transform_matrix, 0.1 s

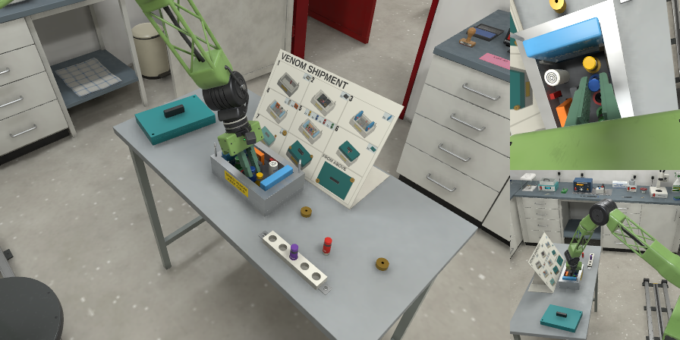R 957 -147 60, 17 -40 -90, -92 -40 0, 17. Base. Camera 721 -900 818, 22 70 -68, 95 -31 -1
matrix: 0.359 -0.917 0.172 0.957 -0.825 -0.398 -0.402 -0.147 0.437 0.003 -0.899 0.060; gripper: 0.017
base: 0.000 0.000 0.000

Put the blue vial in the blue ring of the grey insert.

matrix: 0.359 -0.917 0.173 0.957 -0.824 -0.398 -0.402 -0.147 0.438 0.002 -0.899 0.058; gripper: 0.000
